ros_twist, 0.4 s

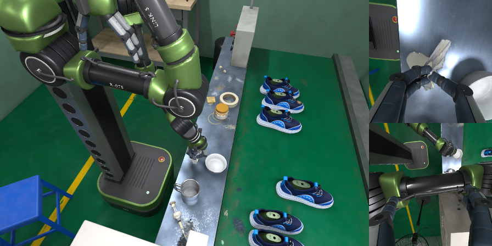R 263 -217 1399, 0 0 -100, 100 0 0, 126, tips 0 -75 146, 12 74 147, -12 74 147. L 462 -68 764, 1 0 -100, 100 0 1, 0, tips 0 4 141, 12 -6 144, -12 -6 144. Camera 573 -613 1680, -19 61 -77, 96 29 -1

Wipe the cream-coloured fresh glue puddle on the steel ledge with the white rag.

right_twist: {linear: {x: -0.002, y: -0.005, z: 0.000}, angular: {x: 0.00, y: 0.00, z: 0.00}}
right_gripper: {position: 0.126}
right_thumb: {thumb_x: 0.000, thumb_y: 0.000, thumb_z: 0.000}
right_index: {index_x: 0.000, index_y: 0.000, index_z: 0.000}
right_middle: {middle_x: 0.000, middle_y: 0.000, middle_z: 0.000}
left_twist: {linear: {x: -0.035, y: 0.096, z: 0.001}, angular: {x: 0.00, y: 0.00, z: 0.00}}
left_gripper: {position: 0.000}
left_thumb: {thumb_x: 0.000, thumb_y: 0.000, thumb_z: 0.000}
left_index: {index_x: 0.000, index_y: 0.000, index_z: 0.000}
left_middle: {middle_x: 0.000, middle_y: 0.000, middle_z: 0.000}
